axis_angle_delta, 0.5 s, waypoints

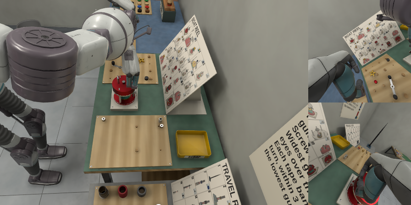R 643 -7 105, 1 1 -100, 6 -100 -1, 1, tips 23 42 132, 27 72 134, 9 54 88. L 607 304 188, 0 0 -100, -100 0 0, 13, tips 24 -35 134, 26 -81 135, 9 -54 93. Base. Camera 643 -603 728, 11 62 -78, 99 -7 8

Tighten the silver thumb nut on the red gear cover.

right position: -0.1 -0.1 0.1; rotation: 0.05 0.62 -0.78 0.4; gripper: 0.5; thumb: 0.1 -0.2 -0.1; index: -0.1 0.4 0.0; middle: 0.0 0.0 0.0
left position: -0.1 0.0 0.0; gripper: 1.3; thumb: 0.0 0.1 0.0; index: 0.0 -0.1 0.0; middle: 0.0 0.0 -0.1
base: 0.0 0.0 0.0
